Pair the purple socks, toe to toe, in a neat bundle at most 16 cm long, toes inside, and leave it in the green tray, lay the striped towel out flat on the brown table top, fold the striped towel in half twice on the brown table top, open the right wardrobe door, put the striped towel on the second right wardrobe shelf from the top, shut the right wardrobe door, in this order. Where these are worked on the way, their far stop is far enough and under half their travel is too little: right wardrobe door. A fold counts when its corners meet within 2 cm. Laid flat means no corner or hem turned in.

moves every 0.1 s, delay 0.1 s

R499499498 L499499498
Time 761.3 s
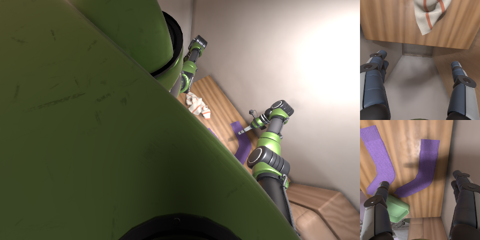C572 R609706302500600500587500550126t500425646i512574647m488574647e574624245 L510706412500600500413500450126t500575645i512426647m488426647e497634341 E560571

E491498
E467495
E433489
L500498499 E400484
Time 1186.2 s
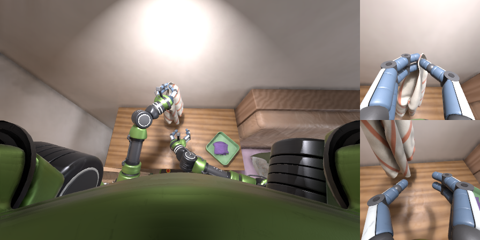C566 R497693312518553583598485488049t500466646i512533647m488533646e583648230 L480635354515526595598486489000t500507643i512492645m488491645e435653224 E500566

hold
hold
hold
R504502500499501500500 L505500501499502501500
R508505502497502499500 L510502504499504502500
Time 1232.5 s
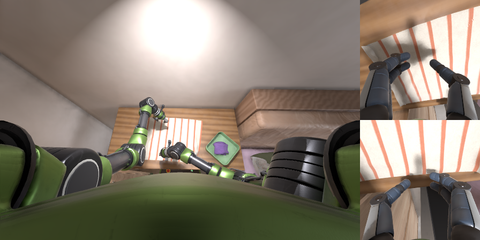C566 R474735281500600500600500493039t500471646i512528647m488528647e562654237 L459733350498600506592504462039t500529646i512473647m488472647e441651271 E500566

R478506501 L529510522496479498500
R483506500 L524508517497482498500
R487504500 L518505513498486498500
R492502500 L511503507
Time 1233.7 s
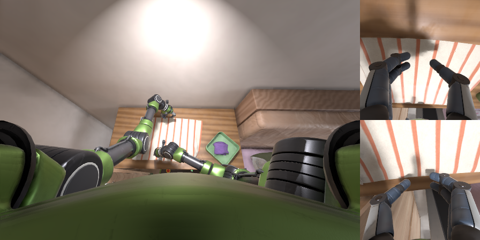C566 R465738282499600500600501493039t500471646i512528647m488528647e555655241 L471737360500600500600500492039t500529646i512473647m488472647e444646283 E500566

R500512499e499513500 L500512499e500513500
R500520499e500521500 L500520499e500521500
R500522499e500524500 L500522499e500524500
R500519499e500520500 L500519499e500520500
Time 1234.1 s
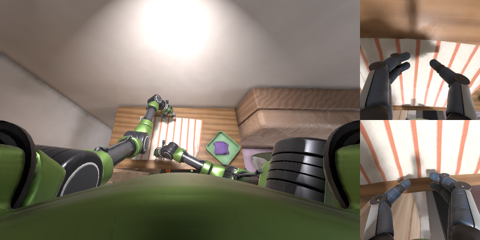C566 R465738282499600500600501493039t500471646i512528647m488528647e555654242 L471737360500600500600500492039t500529646i512473647m488472647e444645283 E500566

hold
hold
hold
hold
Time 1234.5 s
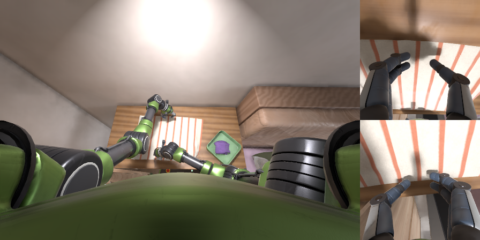C566 R465738282499600500600501493039t500471646i512528647m488528647e555655241 L471737360500600500600500492039t500529646i512473647m488472647e444646282 E500566

hold
hold
R501505501 L500506500
R502511502 L499512501500499501500
R502517503 L498517502
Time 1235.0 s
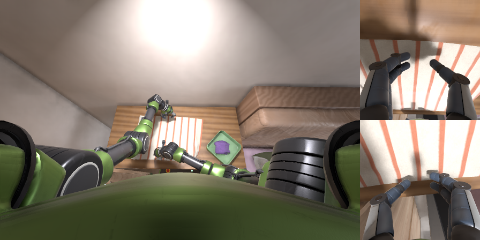C566 R465738282499600500600501493039t500471646i512528647m488528647e555655242 L471738360500600500600500492039t500529646i512473647m488472647e444646283 E500566

R502519503500500499500 L498518503
R501517502 L498517502
R500514501 L499513502
R501511499 L500511499
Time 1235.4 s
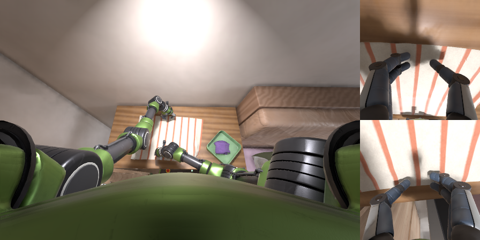C566 R465743283500600500600500493039t500471646i512528647m488528647e553655243 L470743361499600499600500493039t500529646i512473647m488472647e445644288 E500566

R501509499 L501509499
R501506499
hold
hold
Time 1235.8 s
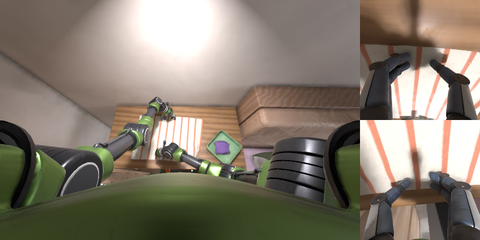C566 R465747283500600500600500493039t500471646i512528647m488528647e551655243 L470747361499600499600501493039t500529646i512473647m488472647e445642291 E500566

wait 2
R500500499 L500500499
R500501499 L500501498
R500502499 L500502499
R500503499 L500503499
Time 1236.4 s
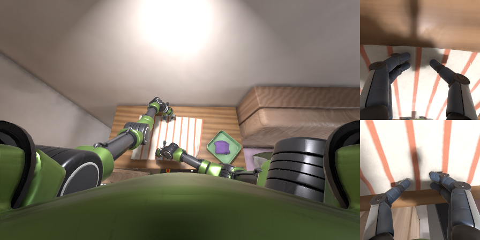C566 R465747283500600500600500493039t500471646i512528647m488528647e551655243 L471747361499600500600501493039t500529646i512473647m488472647e445641292 E500566

R500504499 L500503499
R501504499 L500503499
R501504499 L500503499
R501504499 L500503498
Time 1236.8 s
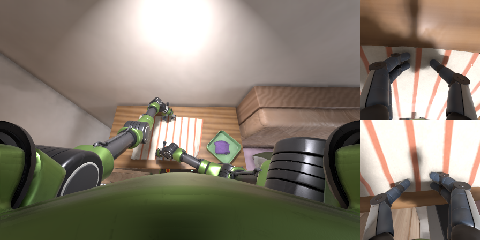C566 R465748283500600500600500493039t500471646i512528647m488528647e551655244 L470748361499600500600500493039t500529646i512472647m488472647e446641293 E500566

hold
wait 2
Rt500504500i500497500m500496500 Lt500497500i500504500m500504500
Rt500504499m500498500 Lt500491498i500506499m500507499
R501503499t500511497i500492498m500492498 L500502498t500482494i500514496m500514496
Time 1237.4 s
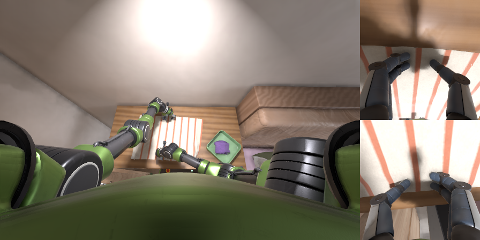C566 R465749284501600500600499493039t500472645i512528646m488528646e550655245 L470748362500600500600500493039t500528645i512472646m488472647e445640295 E500566

R501502499t500519493i500485496m500485496 Lt500476491i500518494m500518494
Rt500517494i500485496m500485497 Lt500485494i500513496m500513496
Rt500509498i500491499m500491499 L500499499t500496500i500505500m500505500
R500500498t500500502i500497501m500498501 L500499499t500504504i500499503m500499502
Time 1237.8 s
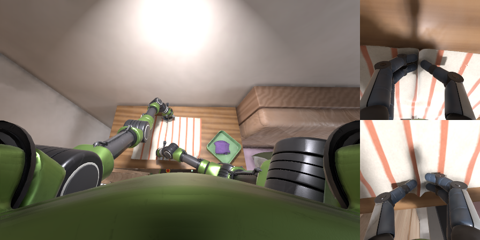C566 R465749283501600500600499493010t500488640i512515643m488516643e550655244 L470749361499600499600501493001t500507638i512488642m488488642e446640294 E500566

R500501498t500496504i500501502m500501502 L500501499t500506505i500497503m500497503
R500502499t500496503m500502502 L500502499
R500503499t500497502i500502502 L500503499t500512504i500490503m500490503
Rt500497502m500502502 Lt500517503i500485503m500485503
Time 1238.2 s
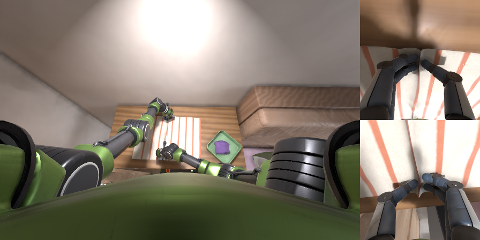C566 R465749283500600500600500493008t500488643i512513644m488514644e550655244 L470749361499600500600501493006t500511642i512488644m488488644e446640295 E500566

R500500500 L500500499t500519503i500483503m500483503
Lt500518503i500484503m500485503
Rt500499501m500501501 Lt500514502i500488502m500488502
Lt500509502i500491502
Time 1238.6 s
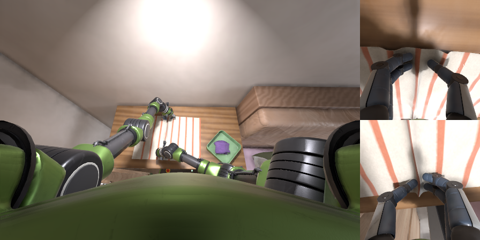C566 R465749284500600500600500493010t500487644i512514645m488514645e550655245 L470748362499600500600501493033t500526645i512476646m488476646e446639296 E500566

Li500493502
Ri500500501 Lt500505502i500494502
Rt500506498i500495499m500495499 Li500495501m500497501
R501502499t500514494i500489496m500489496 L499502497t500499500i500496501
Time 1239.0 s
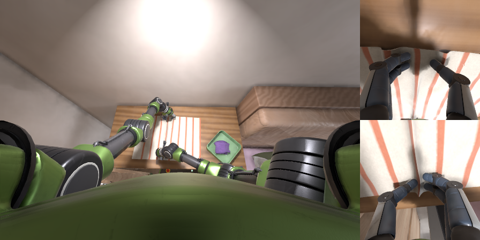C566 R465749284500600500600500493010t500487644i512514646m488514645e550655244 L471748362500600500600500493042t500531646i512473647m488471647e446640295 E500566

Rt500520490i500484493m500484494 L499502497t500498500i500497501m500500501
Rt500516491i500486494m500486494 Lt500496500i500499501m500501501
R500502499t500515492 L499501497t500496500m500502501
Lt500495499i500500501m500503500
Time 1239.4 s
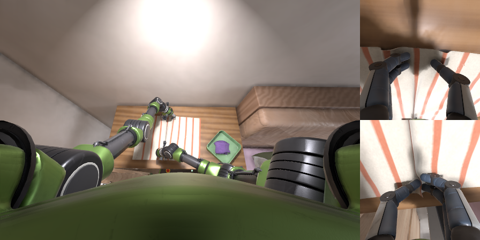C566 R465749283500600500600500493000t500493642i512509644m488508644e550655244 L470748362499600500600501493041t500530646i512472647m488471647e446640295 E500566

L500502497i500500501m500503500
Li500501501m500504500
Lm500504500
Li500501500m500504500
R500503499 Li500502500
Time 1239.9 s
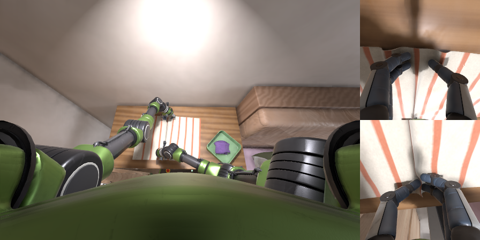C566 R465749283500600500600500493000t500493642i512509644m488508643e550655244 L470748362499600500600501493034t500525645i512473648m488475647e446640295 E500566

Lm500503499
R500502499 Li500502500
L500501498i500502500
Li500503500
Lm500499500
R501502499 Li500503499
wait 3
L500501498m500499500
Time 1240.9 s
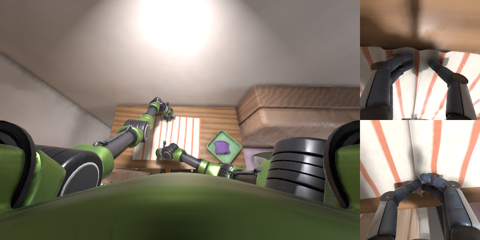C566 R465749283500600500600500493000t500493642i512509644m488508643e550655244 L470748362499600500600501493031t500525645i512477646m488477646e446640295 E500566

L500502498
hold
Li500500501
Lm500499501
R501503499 Li500499501
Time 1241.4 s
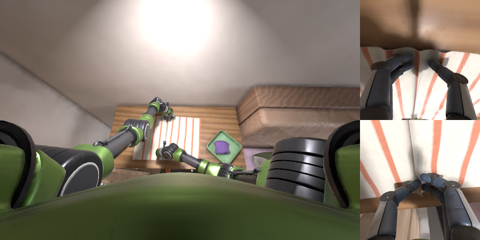C566 R465749283500600500600500493000t500493642i512509644m488508643e550655244 L470748362499600500600501493031t500525645i512477646m488477646e446639296 E500566

Lm500498501
hold
R501502499
Li500498501
L500501498
hold
hold
R501503499
Li500497501
L500502498
R500502499 Lm500497501
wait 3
L499501498
R501503499 Li500497501
hold
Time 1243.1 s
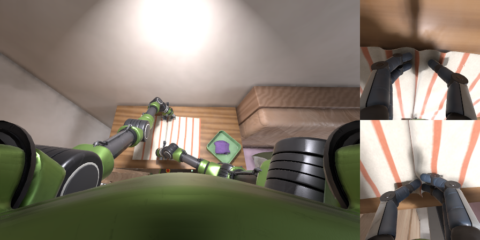C566 R465749284500600500600500493000t500493642i512509644m488508643e550655245 L470748362499600500600501493032t500525645i512476646m488476647e446639296 E500566

R501502499
L499502498
Lm500498501
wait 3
R501503499
Li500496501
L500501498
hold
R500502499
L499502498
hold
Lm500498500
hold
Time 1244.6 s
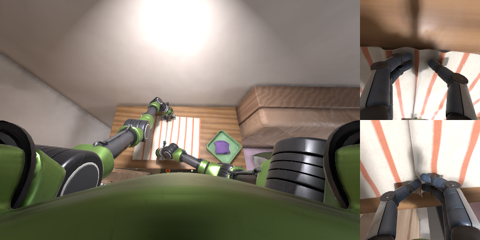C566 R465749283500600500600500493000t500493642i512509644m488508643e550655244 L470748362499600500600501493032t500525645i512476646m488476646e446639295 E500566

L499501498
R501503499
Li500498502
R501502499 L499502498
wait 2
L500502497i500497501m500500501
hold
R501503499 L500501497
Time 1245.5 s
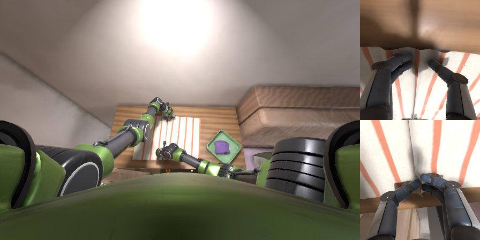C566 R465749284500600500600500493000t500493642i512509644m488508643e550655245 L470748362499600500600501493032t500525645i512477647m488475647e446640295 E500566

hold
Lm500501500
R500502499
hold
hold
hold
Lm500502499
Li500497500
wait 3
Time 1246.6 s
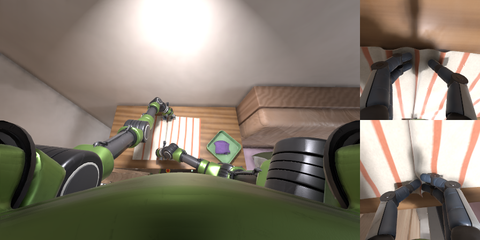C566 R465749283500600500600500493000t500493642i512509644m488508643e550655244 L470748362499600500600501493032t500525645i512476646m488477646e446640295 E500566

Lm500499500
L500502498
hold
Li500498501
R501503499 Lm500500501
L499502498
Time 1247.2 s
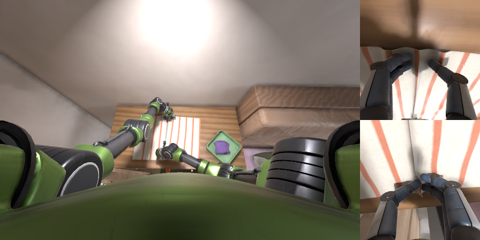C566 R465749284500600500600500493000t500493642i512509644m488508643e550655245 L470748362499600500600501493032t500525645i512475646m488476646e446640295 E500566

R501502499
hold
Li500498502m500499501
hold
L500501498
R501503499
hold
Li500498501m500498500
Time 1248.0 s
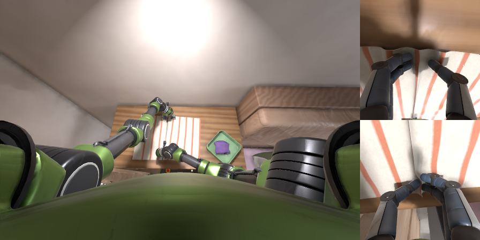C566 R465749284500600500600500493000t500493642i512509644m488508643e550655244 L470748362499600500600501493032t500525645i512476647m488477647e446640295 E500566

R501502499
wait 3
R501503499
hold
Li500498500
R500502499 Lt500499500i500501500m500501500
Lt500495500i500505500m500505500
hold
Lt500495500i500505500m500505500
Lt500495500i500505500m500505500
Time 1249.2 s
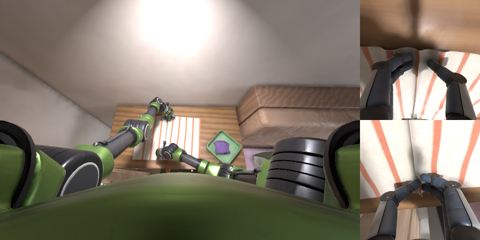C566 R465749283500600500600500493000t500493642i512509644m488508643e550655244 L470748362499600500600501493026t500522645i512478647m488478647e446640295 E500566

Lt500495500i500505500m500505500
Lt500495500m500505500
L500502498t500495500i500504500m500505500
Lt500495500i500504500m500505500
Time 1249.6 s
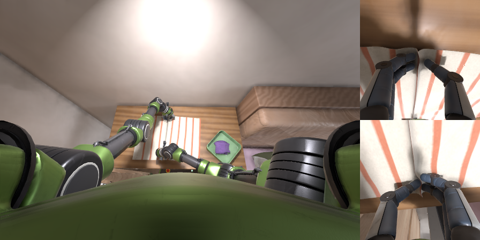C566 R465749283500600500600500493000t500493642i512509644m488508643e550655244 L470748362499600500600501493015t500516645i512483646m488483646e446640295 E500566

Lt500495500i500504500m500504500
Lt500495500i500504500m500504500
Lt500495500i500504500m500504500
Lt500495500m500504500
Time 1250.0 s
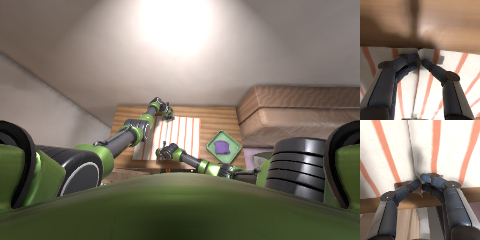C566 R465749283500600500600500493000t500493642i512509644m488508643e550655244 L470748362499600500600501493006t500511645i512488646m488488646e446639296 E500566

Lt500495500i500504500m500504500
Lt500495500m500504500
L499502497t500494499i500504500m500505500
Lt500498499i500505500m500506500
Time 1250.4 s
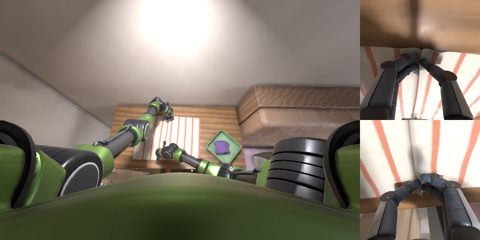C566 R465749284500600500600500493000t500493642i512509644m488508643e550655245 L471748362500600500600500493001t500508647i512490647m488490647e445639296 E500566

Li500506500m500502499
Li500507499
Lt500496498i500503499m500503499
Lt500486494i500509496m500511496
Lt500478488i500515492m500518492
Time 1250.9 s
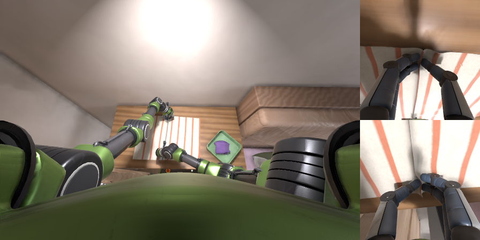C566 R465749284500600500600500493000t500493642i512509644m488508643e550655245 L470748362499600500600501493001t500510647i512492647m488491647e446640295 E500566

Lt500473484i500519489m500521489
Li500519490
Lm500520490
Lt500474485
hold
R501502499
R501500500 L499499497
R501497500 L499497497
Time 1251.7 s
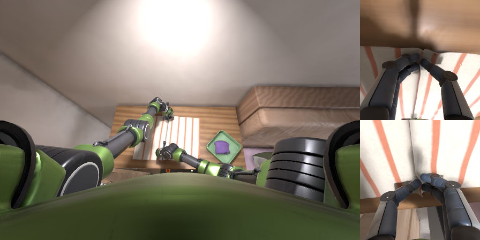C566 R465749283500600500600500493000t500493642i512509644m488508643e550655244 L471748362500600500600500493000t500508646i512492647m488493647e446640295 E500566

R501495500 L500495497
R501491500 L501491498
R502485499i500486494 L503485498
R503479498t500514493m500488496 L504480497
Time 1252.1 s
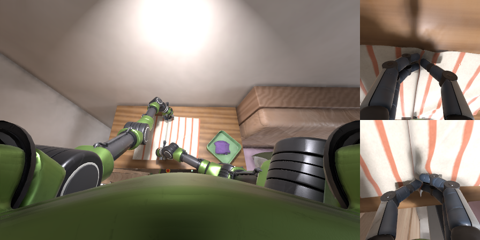C566 R465748283500600500600500493000t500495641i512507644m488508643e551655243 L471747361499600499600501493000t500508646i512492646m488493646e446641292 E500566

R504474497 L504476496
R504472496m500488495 L504474495
R504472496t500515492m500487494 L503472496
R503475496i500487494 L503474497
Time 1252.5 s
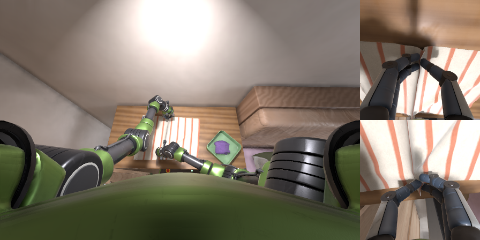C566 R466740283500600500600500493000t500495642i512507644m488507644e554655242 L472740360499600500600501493000t500508646i512492646m488493646e445645285 E500566

R503482496 L502481498
hold
hold
L500498499
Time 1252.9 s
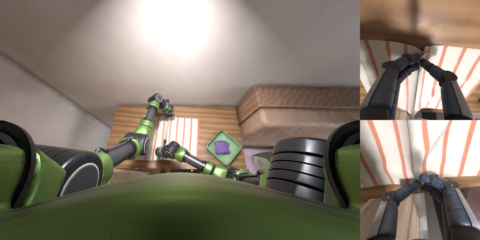C566 R467734282500600500600500493000t500495642i512507644m488507644e557654240 L472734360499600500600501493000t500507645i512492646m488493646e445647281 E500566

hold
R500500499
hold
hold
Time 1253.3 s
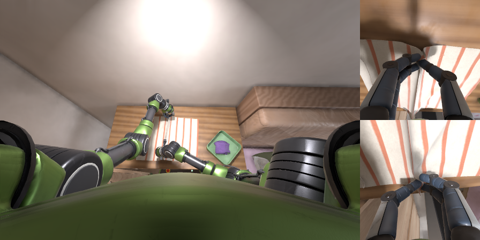C566 R467734282500600500600500493000t500495642i512507644m488507644e557654240 L472734360499600499600501493000t500505645i512493646m488494646e445647281 E500566

hold
R500495500 L501495500
R501490500 L501490500
R502483500 L502483500500500499500
R503478499 L502478500500500498500
R503472499500499500500 L503473500
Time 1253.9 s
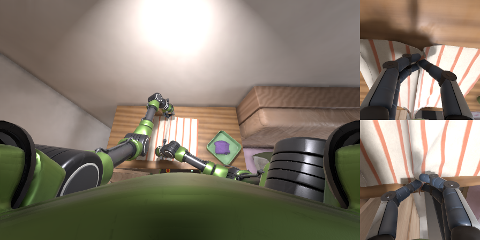C566 R467732282500600500600500493000t500495642i512507644m488507644e558654240 L473732360500600500600500493000t500505645i512493646m488494646e445647280 E500566

R504468500 L503471499500499497500
R504465500 L504469499
R506464500 L504467499500499497500
R507464500501500499500 L504465499501500497500
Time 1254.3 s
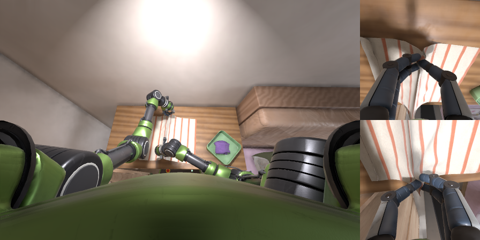C566 R468723282500600500600500494000t500495642i512507644m488507644e560654238 L473723360502600500600498493000t500505645i512493646m488494646e444649278 E500566

R508464501 L504465499501500497500
R508463501501499498500 L505466499501500496500
R509463501501499498500 L507466499502499496500
R511464501501499497500 L508465500502500496500
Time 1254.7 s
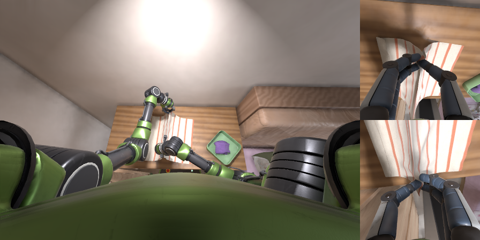C566 R471712283501600501600499494000t500495642i512507644m488507644e562654237 L475713360506600501600494494000t500505645i512493646m488494646e444649275 E500566

R513465500501499497500 L509465500502500496500
R514466500501499497500 L511466499502500495500
R515467499501499497500 L512467499502499495500
R515468499502500497500 L513468499502499495500
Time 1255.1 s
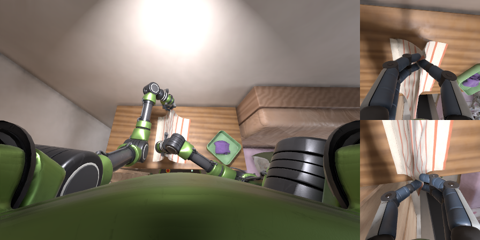C566 R474701283503600502600497495000t500495642i512507644m488507644e563654236 L477702361510599503599490494000t500505645i512493646m488494646e444650274 E500566

R516470499502500496500 L514469500502499496500
R517471499501500495500 L515471500502500495500
R518473499501499493500 L515472499502500495500
R521473497501499491500 L517474498502500495500
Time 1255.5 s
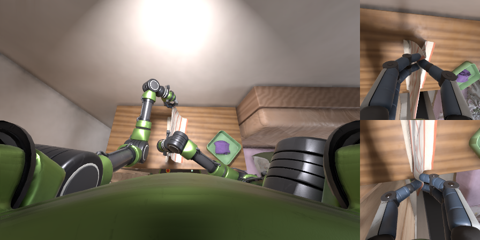C566 R479691284507600504600493495000t500495642i512507644m488507644e564653235 L482692361515599505599485494000t500505645i512493646m488494646e444650273 E500566

R523473496501499489500 L519474497503499495500
R526473495501500489500 L521475496503499495500
R528475496501500488500 L523475496503499495500
R530477496501500489500 L525476496502499495500
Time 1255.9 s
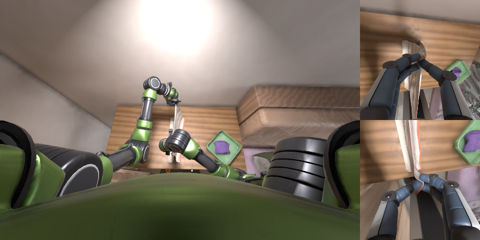C566 R486683283516599505599484496000t500495642i512507644m488507644e563654236 L488684360520598508598480494000t500505645i512493646m488494646e445650273 E500566

R531480496501499488500 L527477496502500495500
R533482495501499488500 L528479495502500495500
R534485496501499488500 L529482495503500495500
R533490496500499489500 L530486495503499495500
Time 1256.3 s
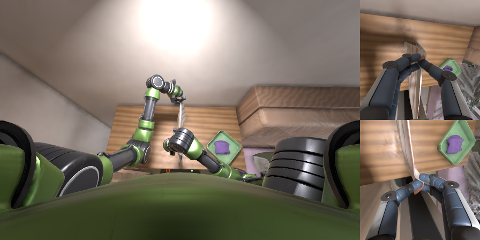C566 R496676282528596506596472496000t500495642i512507644m488507644e563654236 L496677359525596510597475495000t500505644i512493646m488494646e446650273 E500566

R532495497500499490500 L530490495502499494500
R532498497500499491500 L531494495502499494500
R533499497500499492500 L532497496502499494500
R534500497501499492500 L532498496502499494500
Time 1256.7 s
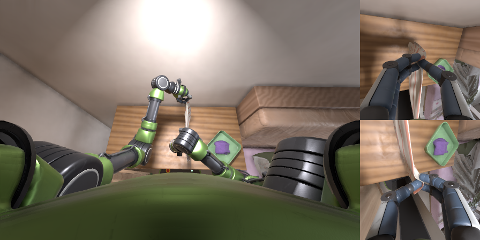C566 R507674281538592506592462497000t500495642i512507644m488507644e566653233 L505674358530594513595470495000t500505644i512493646m488494646e448650272 E500566

R534500497501499493500 L532498497502499494500t500478487
R534500498501498493500 L533498498502498494500
R534500499500498493500 L534499500502498494500
R533500499500498493500 L533500500502498494500
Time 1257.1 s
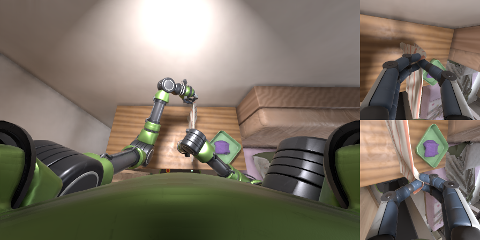C566 R517674281545589508589455498000t500495642i512507644m488507644e571651229 L515673358536592515593465495000t500505644i512493646m488494646e450650271 E500566

R531499499500499493500 L530501500502499495500
R526499498500499494500 L524502499501499496500
R520499499 L519502499501500497500
R513499498 L512501499
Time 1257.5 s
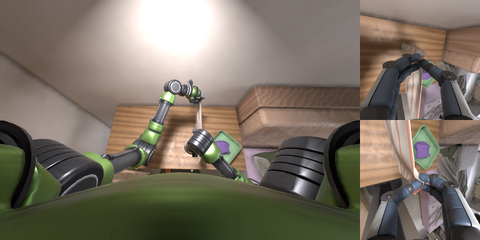C566 R527674281551586508586449500000t500495642i512507644m488507644e574649223 L525674358540590517591460496000t500505644i512493646m488494646e452650272 E500566

L506500499501500498500
R502499499500500499500
R500500499
hold
